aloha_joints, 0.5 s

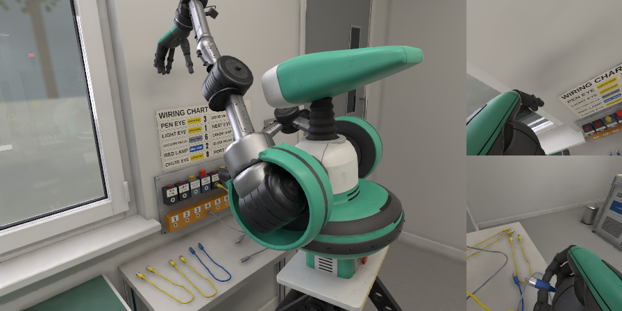R joints 110 30 -126 114 -79 106 56, 346 -227 178, 30 -44 -85, -83 -55 0, 2, tips 18 34 106, 18 57 108, 7 45 62, -10 43 56, -22 42 51. L joints 142 -15 -84 11 -91 100 -153, 515 -19 690, 3 0 -100, -100 0 -3, 96, tips 15 12 123, 21 -106 124, 4 -106 125, -13 -107 122, -28 -104 102. Torso joints 319. Base. Camera -227 649 666, 60 -75 -27, -79 -61 -5
[2.477, -0.270, -1.465, 0.191, -1.594, 1.744, -2.676, 1.00, 0.015, 0.012, 0.123, 0.021, -0.106, 0.124, 0.004, -0.106, 0.125, -0.013, -0.107, 0.122, -0.028, -0.104, 0.102, 1.916, 0.523, -2.192, 1.994, -1.384, 1.857, 0.969, 0.02, 0.018, 0.034, 0.106, 0.018, 0.057, 0.108, 0.007, 0.045, 0.062, -0.010, 0.043, 0.056, -0.022, 0.042, 0.051, 0.319, 0.000, 0.000, 0.000]

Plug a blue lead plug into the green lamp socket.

[2.477, -0.270, -1.465, 0.190, -1.594, 1.744, -2.676, 1.00, 0.015, 0.012, 0.123, 0.021, -0.106, 0.124, 0.004, -0.106, 0.125, -0.013, -0.107, 0.122, -0.028, -0.104, 0.102, 1.925, 0.510, -2.194, 2.020, -1.446, 1.850, 0.909, 0.00, 0.018, 0.040, 0.103, 0.019, 0.050, 0.104, 0.007, 0.045, 0.062, -0.010, 0.044, 0.055, -0.021, 0.041, 0.051, 0.319, 0.000, 0.000, 0.000]
